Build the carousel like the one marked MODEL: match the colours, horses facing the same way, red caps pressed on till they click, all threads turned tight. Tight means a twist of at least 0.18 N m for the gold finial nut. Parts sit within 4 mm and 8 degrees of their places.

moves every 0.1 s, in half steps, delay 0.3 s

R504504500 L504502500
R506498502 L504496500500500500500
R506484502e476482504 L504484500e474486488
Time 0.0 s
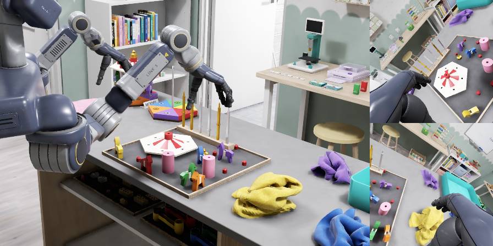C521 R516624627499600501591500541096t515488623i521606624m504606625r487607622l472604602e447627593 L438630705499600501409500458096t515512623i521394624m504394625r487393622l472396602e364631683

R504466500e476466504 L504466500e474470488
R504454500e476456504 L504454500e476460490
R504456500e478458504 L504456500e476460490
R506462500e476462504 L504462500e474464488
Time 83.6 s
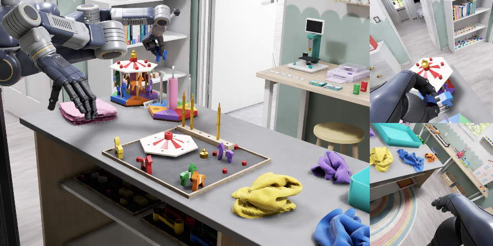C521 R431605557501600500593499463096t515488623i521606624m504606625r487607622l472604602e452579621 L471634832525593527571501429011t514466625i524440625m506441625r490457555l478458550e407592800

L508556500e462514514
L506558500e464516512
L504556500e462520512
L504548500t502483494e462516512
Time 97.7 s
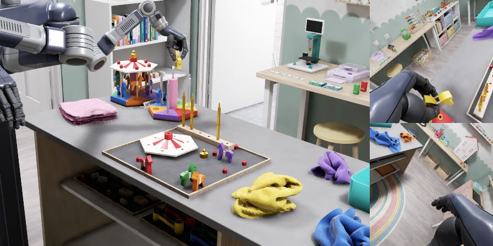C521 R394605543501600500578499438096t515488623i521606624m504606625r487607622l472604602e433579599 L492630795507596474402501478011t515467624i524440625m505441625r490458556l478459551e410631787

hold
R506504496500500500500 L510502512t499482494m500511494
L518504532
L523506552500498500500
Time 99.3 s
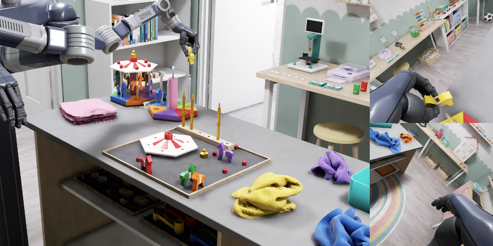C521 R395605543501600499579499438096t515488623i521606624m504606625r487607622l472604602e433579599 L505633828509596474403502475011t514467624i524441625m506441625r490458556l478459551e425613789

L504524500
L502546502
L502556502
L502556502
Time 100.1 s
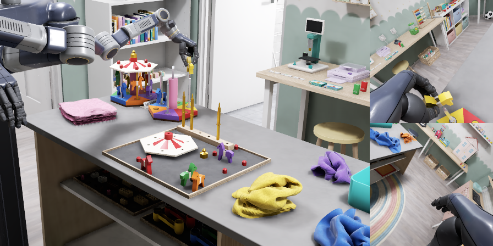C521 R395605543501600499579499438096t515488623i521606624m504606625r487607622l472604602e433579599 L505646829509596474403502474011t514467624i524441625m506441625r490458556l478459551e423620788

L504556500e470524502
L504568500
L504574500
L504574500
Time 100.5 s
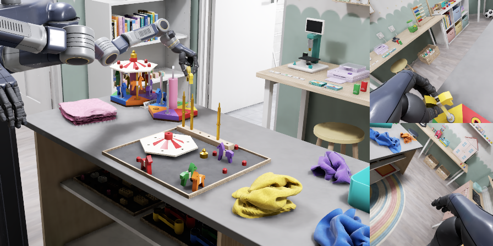C521 R395605543501600499579499438096t515488623i521606624m504606625r487607622l472604602e433579599 L505657829509596474403502474011t514467624i524441625m506441625r490458556l478459551e423625786

L504572502t501482495i498507498m500511495
L504564502
R502504494 L504552500
L504536500
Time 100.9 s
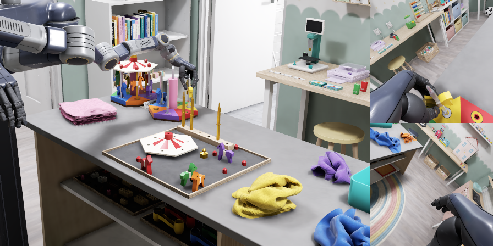C521 R395605543501600499579499438096t515488623i521606624m504606625r487607622l472604602e433579599 L505673829509596474403502474011t514467624i524441625m506441625r490458556l478459551e423630784

L504518502
hold
L504508500
hold
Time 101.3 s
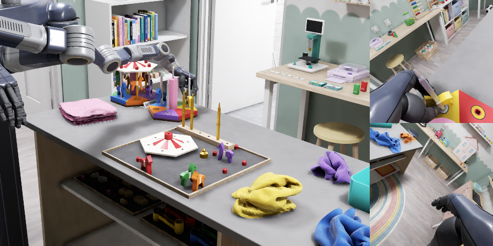C521 R395605543501600499579499438096t515488623i521606624m504606625r487607622l472604602e433579599 L505682829509596474403503474011t514467625i523441625m506441625r490458556l478459551e425632782

Lt501484495i499505498m500509496
Lt500493498i500502499m500504498
L504506500t500501500i500499500m500499500
Lt500502500i500498500m499498500
Lt500503500i500497500m500497500
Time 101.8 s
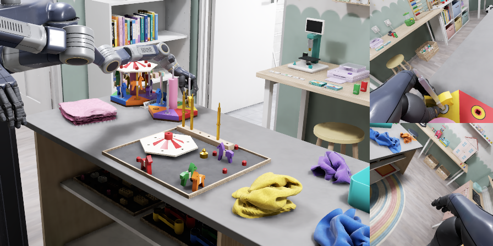C521 R395605543501600499579499438096t515488623i521606624m504606625r487607622l472604602e433579599 L505682829510596474403503474011t514467625i523441625m507441625r490458556l478459551e425632782

Lt500503500i500497500m500497500
Lt500502500i500498500
L502500502i500500501m500499500r500502503l500501503
Lt501499499i501500500r500502506
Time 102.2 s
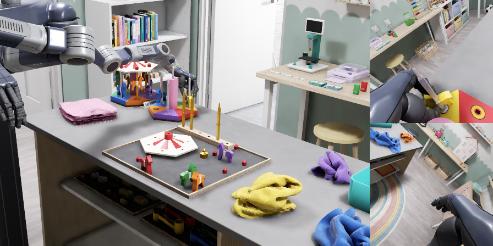C521 R395605543501600499579499438096t515488623i521606624m504606625r487607622l472604602e433579599 L505683829509596474403502474016t514470625i523438625m506439625r490458556l478459551e425632782

L504494500t501503499i501496500m500495500r500502506l501503504
L504474498r500500503l501501504
L504448498500502500500i500496500r500500502
L502424498i500498500r500500502l500499503e464486526
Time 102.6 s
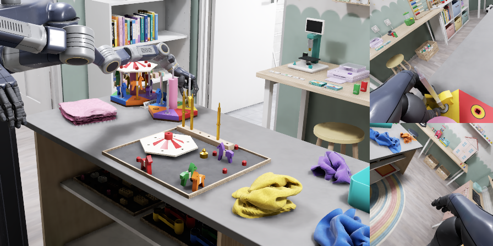C521 R395605543501600499579499438096t515488623i521606624m504606625r487607622l472604602e433579599 L505683829509596474403502474019t514471625i523437626m506437625r490460560l478460554e425632782

L502408496500504502500l500500502
L502402494500506502500r500500502l500500502
L502402488500510500500r500500502
L500408472500522500500
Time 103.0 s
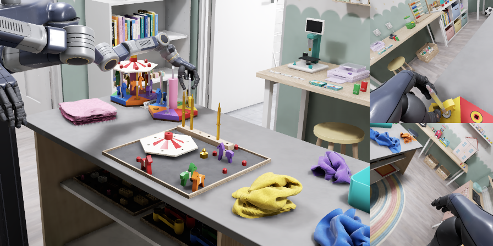C521 R395605543501600499579499438096t515488623i521606624m504606625r487607622l472604602e433579599 L505669828509596474403502475027t515474624i524433625m506432625r490460563l479460558e423630784

L499428454500536500500
L497462434500552502500
L495492422500562502500
L495504418498564500500e496498504
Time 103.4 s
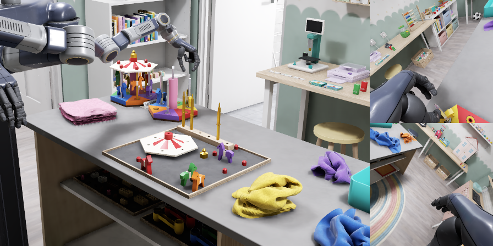C521 R395605543501600499579499438096t515488623i521606624m504606625r487607622l472604602e433579599 L504647823505596474401502489027t515474624i524432625m506432625r490460566l478461559e423622787

L495508420498564502500
L495506418500564502500
L495506418500564500500
L495508418500564500500
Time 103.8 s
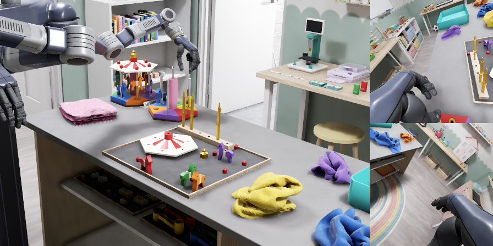C521 R395605543501600499579499438096t515488623i521606624m504606625r487607622l472604602e433579599 L501645806492596474406502534027t515474624i524432625m506432625r490460566l478461559e428619786

L495508418500564502500
L495506418500564502500
L495506418500564500500e498502502
L495506418500562500500e486484516
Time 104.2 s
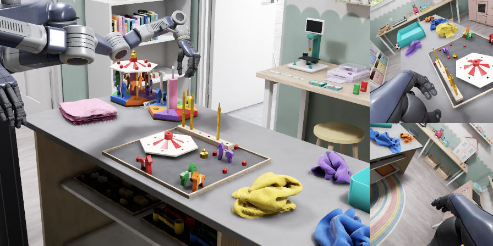C521 R395605543501600499579499438096t515488623i521606624m504606625r487607622l472604602e433579599 L499646788481597482434501575027t515474624i524432625m506432625r490460566l478461559e435619783

L495506424500558502500e482472520
L497508436498548502500e486476518
L501508454498534500500e482488518
L502506478500516500500e476498522
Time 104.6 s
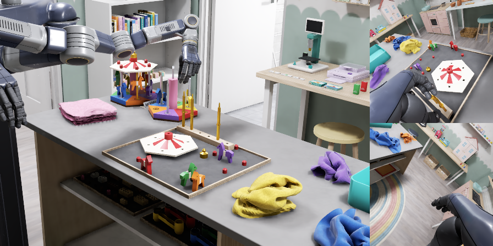C521 R395605543501600499579499438096t515488623i521606624m504606625r487607622l472604602e433579599 L496646770475597494477500597027t515474624i524432625m506432625r490460566l478461559e440616780

Le468502526
L506502502
hold
B502499500
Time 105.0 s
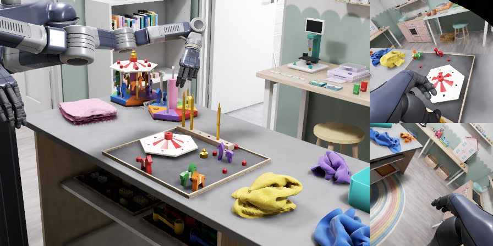C521 R395605543501600499579499438096t515488623i521606624m504606625r487607622l472604602e433579599 L495647762474597500499500600027t515474624i524432625m506432625r490460566l478461559e443612779

B508496500
B517491500
B528485500
B537480500
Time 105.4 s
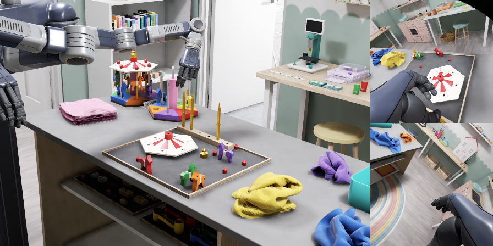C521 R395605543501600499579499438096t515488623i521606624m504606625r487607622l472604602e433579599 L495647762474597500498500600027t515474624i524432625m506432625r490460566l478461559e443611779

B544476500
B550473500
B553472500
B554471500
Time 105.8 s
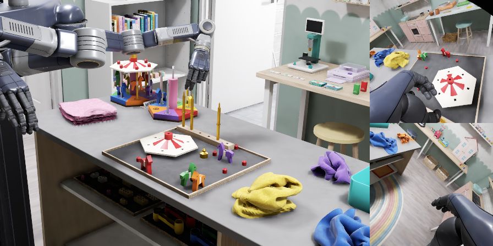C521 R406605532501600499579499438096t515488623i521606624m504606625r487607622l472604602e442579590 L506647751474597500498500600027t515474624i524432625m506432625r490460566l478461559e453611769

B554471500
B552473501
B547475501
L500504508498500500500 B544478497
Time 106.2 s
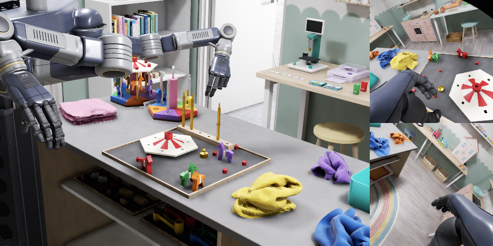C521 R425605512501600499579499438096t515488623i521606624m504606625r487607622l472604602e460579571 L525647731474597500498500600027t515474624i524432625m506432625r490460566l478461559e471611750

B536482497
L498508530 B524488501
B513494502
hold
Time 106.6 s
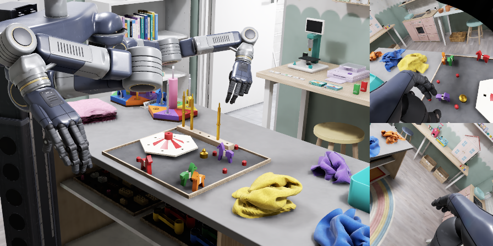C521 R442607492501600501579500438096t515488623i521606624m504606625r487607622l472604602e477578553 L542647711474596501498499600027t515474624i524432625m506432625r490460566l478461559e486612733

hold
hold
hold
hold
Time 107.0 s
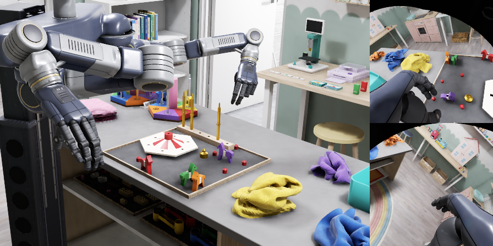C521 R445605491501600499579499438096t515488623i521606624m504606625r487607622l472604602e483577548 L545647711474597499498500600027t515474624i524432625m506432625r490460566l478461559e491612729

hold
hold
hold
hold
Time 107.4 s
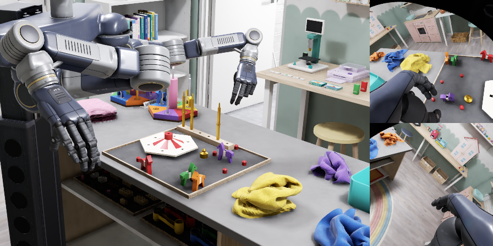C521 R445605491501600500579499438096t515488623i521606624m504606625r487607622l472604602e483578548 L545647711474597499498500600027t515474624i524432625m506432625r490460566l478461559e491612729

hold
L504514488500512500500
L500528470500526500500e492502506
L498546460500534500500e494496506
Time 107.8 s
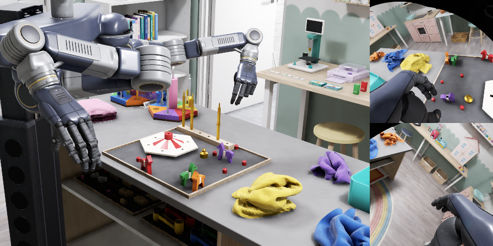C521 R445605491501600500579499438096t515488623i521606624m504606625r487607622l472604602e483578548 L544647711474597499498500600027t515474624i524432625m506432625r490460566l478461559e491612729

R504502502 L496560456500538500500e500498502
L495570452500542502500e502492498
L495576450498542500500e508498494
L496576458498534500500e506512492
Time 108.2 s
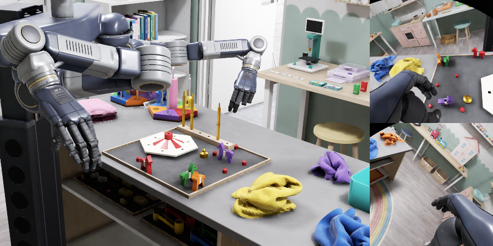C521 R445606491501600500579499438096t515488623i521606624m504606625r487607622l472604602e483578548 L543654704475597505518499598027t515474624i524432625m506432625r490460566l478461559e493612727

L500570468500526500500
L504558482500516500500
L504546494500508500500
L506528500
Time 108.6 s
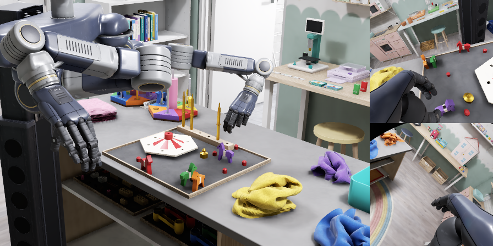C521 R445605491501600500579499438096t515488623i521606624m504606625r487607622l472604602e483578548 L541669693477597512545500589027t515474624i524432625m506432625r490460566l478461559e497614723

hold
L508504502498500500500
hold
hold
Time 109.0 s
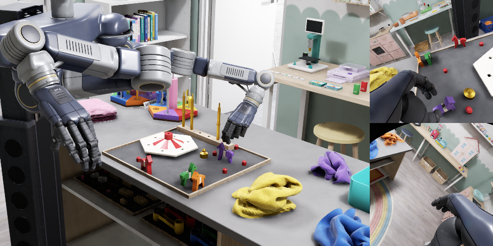C521 R445605491501600500579499438096t515488623i521606624m504606625r487607622l472604602e483578548 L540677692478597514551499586027t515474624i524432625m506432625r490460566l478461559e499618719

hold
hold
hold
L508508504
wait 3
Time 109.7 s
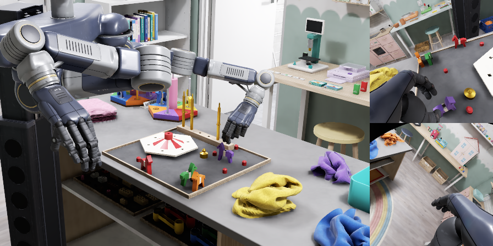C521 R445605491501600500579499438096t515488623i521606624m504606625r487607622l472604602e483578548 L540677691478597513551500586027t515474624i524432625m506432625r490460566l478461559e499618719

L504520500
L502538500
L502550500
L506554500t500496500i500504500m500504500e490510506
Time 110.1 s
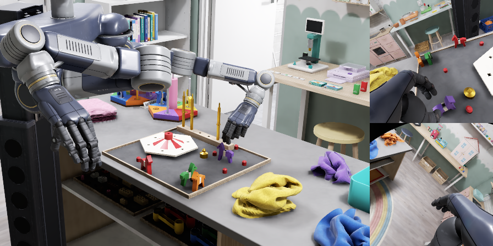C521 R445605491501600500579499438096t515488623i521606624m504606625r487607622l472604602e483578548 L540677692478597513551500586027t515474624i524432625m506432625r490460566l478461559e499618719

L508546500i500505500m500505500
L508536502t500496500i500505500m500505500
L506522502t500496500i500505500m500505500
Li500505500m500505500
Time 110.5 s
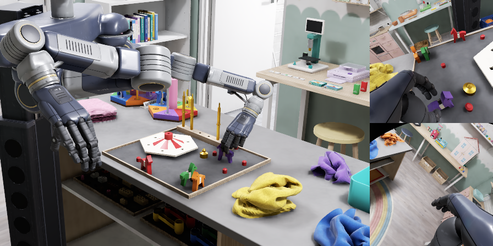C521 R445605491501600500579499438096t515488623i521606624m504606625r487607622l472604602e483578548 L540687691478597513551500586024t515473624i524434625m506434625r490460566l478461559e499622717

L508504504t500497500i500505500m500505500
Lt500501500i500506500m500505500
Lt501496499i499502499m500502499
L508506502t501488496i499504498m500504497r500500498l500500498
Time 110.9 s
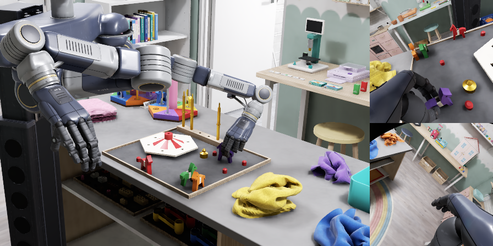C521 R445605491501600500579499438096t515488623i521606624m504606625r487607622l472604602e483578548 L539690691478597513551500586014t515469624i524440626m506440626r490460566l478461559e500624716

Lt502480494i498505497m499505496r500500497l501500497
Lt502482494i499507497
L508502502m499507497r500500497l501499498
L506482502500498502500t502485495i499509497m500508497r500500497l500500498
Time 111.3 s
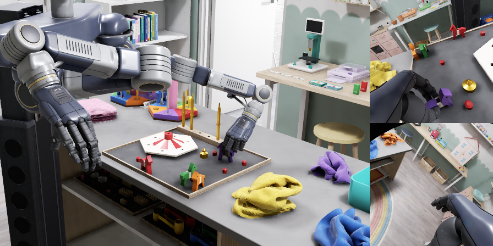C521 R445605491501600500579499438096t515488623i521606624m504606625r487607622l472604602e483578548 L540690691478597513551500586012t515468624i524441625m507441625r490460565l478461558e500623716

L506458504l500500498
L508434506500492500500r500500497l500500498
L508420512500484500500e469460550
L510426524500464502500t501485495r500499497l500499498e455460556
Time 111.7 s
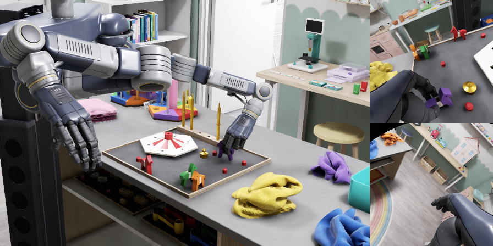C521 R445605491501600500579499438096t515488623i521606624m504606625r487607622l472604602e483578548 L540687691477596513550500587011t515467624i524441625m506441625r490460561l479460555e499623717

L512442534500444502500
L514456538498436502500
L512464540498436502500r499499499l500499498
L512466540500436500500e423488553
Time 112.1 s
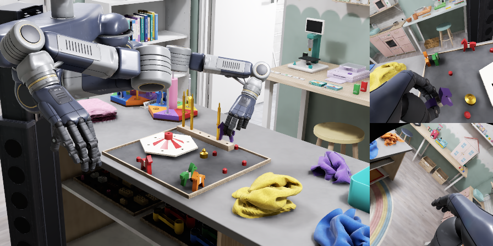C521 R445605491501600500579499438096t515488623i521606624m504606625r487607622l472604602e483578548 L540669694475596509531500595011t515467624i524441625m507441625r491459558l479460553e495616724

L512466538500436500500e419486549
L510466538498436500500t502485495r500499499e418490543
L510466538498436500500e416488539
L510466538498436502500
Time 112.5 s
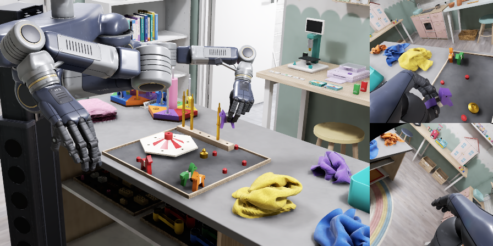C521 R445605491501600500579499439096t515488623i521606624m504606625r487607622l472604602e483578548 L542660702474596495481500598011t515467624i524441625m507441625r490458557l478458551e483615733

L510466538498436502500
L510466538500436500500
L510466538500436500500e416476521
L508466538498436500500e422470517
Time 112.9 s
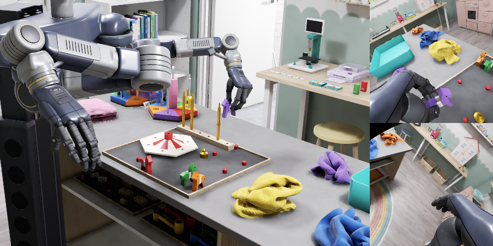C521 R445605491501600500579499438096t515488623i521606624m504606625r487607622l472604602e483578548 L543651710479596482437501577011t515467624i524441625m507441625r490458556l478458551e469613740

L508466538498436500500e424468513
L508466538500436500500e426458511
L508468536500436500500e432458507
L508466534498436500500e454502499
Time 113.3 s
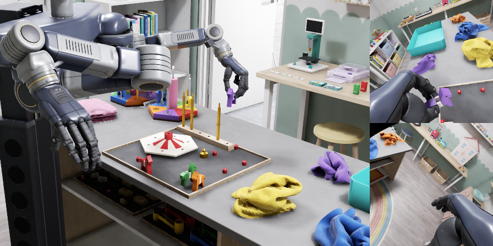C521 R445605491501600500579499438096t515488623i521606624m504606625r487607622l472604602e483578548 L544643717491596474407501538011t515467624i524441625m507441625r490458556l478458551e455610744

L508466536498436500500e470530496
L508476538498434500500e478526496
L508486534500440500500e484508498
L508494522500464500500e480494502
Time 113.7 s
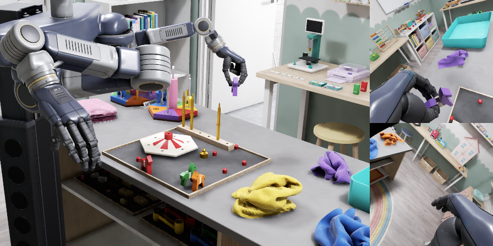C521 R445605491501600500579499438096t515488623i521606624m504606625r487607622l472604602e483578548 L545634725504596473401502490011t515467624i524441625m507441625r490458556l478458551e446607745

L506500508
hold
L504504502500500500500
hold
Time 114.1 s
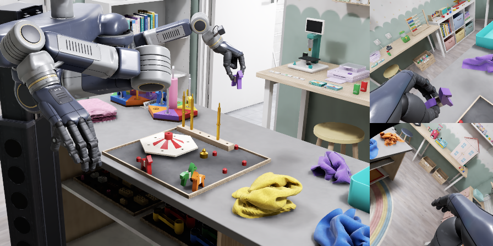C521 R445605491501600500579499439096t515488623i521606624m504606625r487607622l472604602e483578548 L546631730514596476410502456011t515467624i524441625m507441625r490458556l478458551e445611744

hold
B499501501
B493505508
B482512522
B470520536
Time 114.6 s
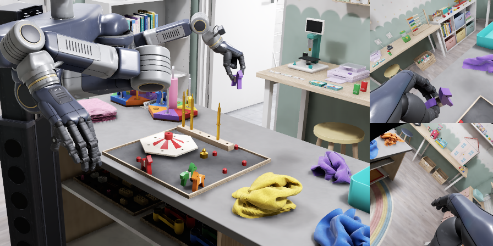C521 R445605491501600500579499438096t515488623i521606624m504606625r487607622l472604602e483578548 L546631730514596476410502456011t515467624i524441625m507441625r490458556l478458551e445611744

B460526547
B454530553
B454530555
B457528551
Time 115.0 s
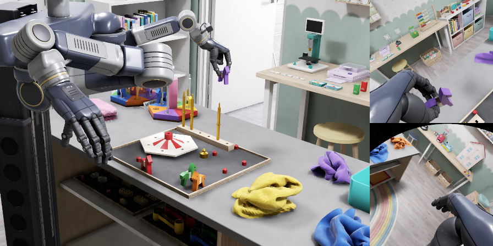C521 R449606502501600500584499445096t515488623i521606624m504606625r487607622l472604602e482578560 L531631749516596478414502449011t515467624i524441625m507441625r490458556l478458551e432611753

B464523542
B475516530
B488508516
hold
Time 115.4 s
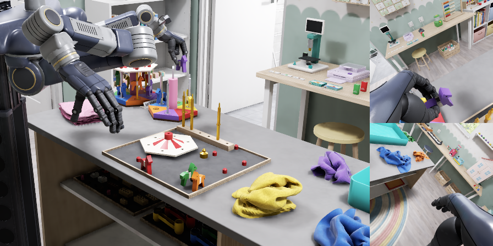C521 R450604532502600499591498459096t515488623i521606624m504606625r487607622l472604602e476579590 L491632789521596479424502435011t515467624i524441625m507441625r490458556l478458551e397609774

hold
hold
hold
hold
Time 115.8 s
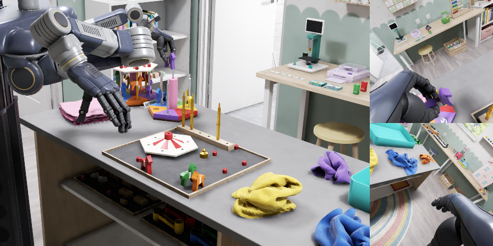C521 R453605536501600500593499463096t515488623i521606624m504606625r487607622l472604602e473580601 L482631794521596481426502432011t515467624i524441625m507441625r490458556l478458551e384609780

hold
hold
hold
hold
